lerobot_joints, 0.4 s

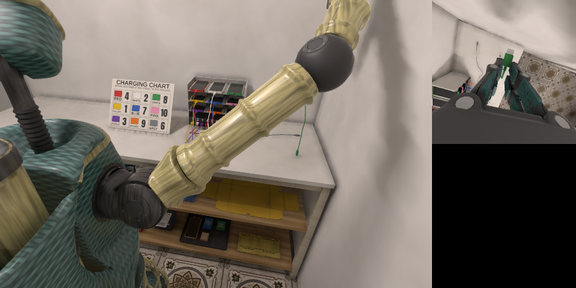R joints 163 50 31 54 112 115 -107, 611 -749 1282, 1 -11 -99, -100 -4 0, 15. Torso joints 406. Base. Camera -329 -453 1392, 84 11 -54, 15 -99 3
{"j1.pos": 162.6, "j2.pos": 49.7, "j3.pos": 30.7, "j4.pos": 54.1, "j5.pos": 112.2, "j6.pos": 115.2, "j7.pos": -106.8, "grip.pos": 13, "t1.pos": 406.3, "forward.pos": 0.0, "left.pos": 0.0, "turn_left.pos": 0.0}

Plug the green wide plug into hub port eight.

{"j1.pos": 162.6, "j2.pos": 49.7, "j3.pos": 30.6, "j4.pos": 54.1, "j5.pos": 112.2, "j6.pos": 115.2, "j7.pos": -106.8, "grip.pos": 5, "t1.pos": 406.3, "forward.pos": 0.0, "left.pos": 0.0, "turn_left.pos": 0.0}
